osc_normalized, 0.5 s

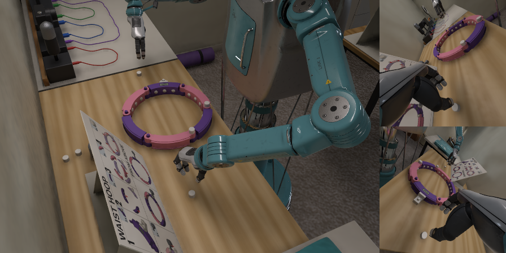R 411 -300 126, 0 -1 -100, 17 98 -1, 53, tips 15 13 125, 21 80 125, 4 81 126. L 374 316 74, 0 0 -100, -53 85 0, 34, tips 15 -23 124, 21 -71 125, 4 -72 126. Base. Camera 555 922 897, -20 -68 -70, -96 27 0

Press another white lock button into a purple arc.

[0.000, 0.000, 0.000, 0.000, 0.000, 0.000, -0.09, 0.000, 0.000, 0.000, 0.000, 0.000, 0.000, 0.000, 0.000, 0.000, 0.027, 0.115, -0.317, -0.005, 0.005, 0.062, 0.30, 0.000, 0.000, 0.000, 0.000, 0.000, 0.000, 0.000, 0.000, 0.000, 0.000, 0.000, 0.000]
